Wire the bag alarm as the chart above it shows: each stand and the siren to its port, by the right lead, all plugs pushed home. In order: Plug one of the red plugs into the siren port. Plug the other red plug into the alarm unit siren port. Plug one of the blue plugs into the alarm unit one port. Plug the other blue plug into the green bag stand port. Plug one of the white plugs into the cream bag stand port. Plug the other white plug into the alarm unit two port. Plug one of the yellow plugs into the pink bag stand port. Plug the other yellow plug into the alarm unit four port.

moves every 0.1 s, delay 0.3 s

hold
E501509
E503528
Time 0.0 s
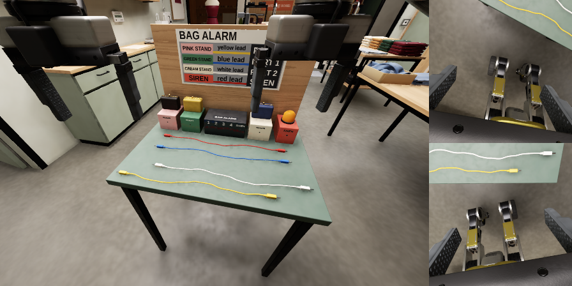C539 R532534314500600500600500502110e593511292 L452534307500600500600500502110e393511279 E499539

E505545
E505546
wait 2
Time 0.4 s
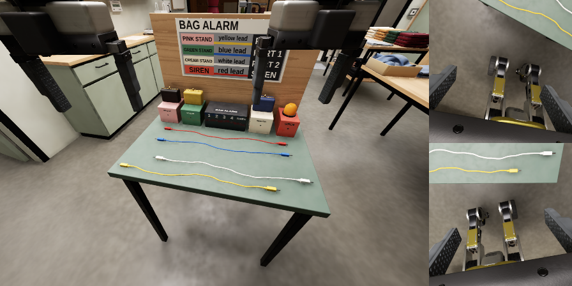C544 R533532314500600500600500501110e593509292 L453532309500600500600500501110e394509281 E499544

hold
hold
hold
hold
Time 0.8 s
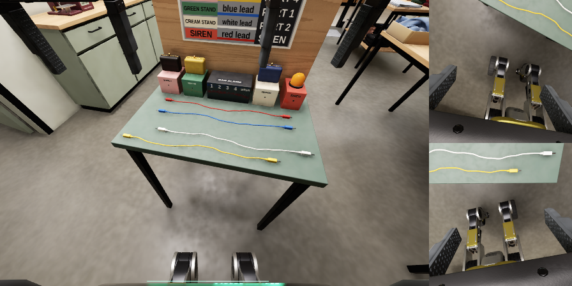C550 R534530315500600500600500500110e594507292 L454530310500600500600500500110e394506284 E500550

hold
B500500503
B501500513
B503500529
L499500500 B505500545
R498500501 B506500557
L499500500 B506501564
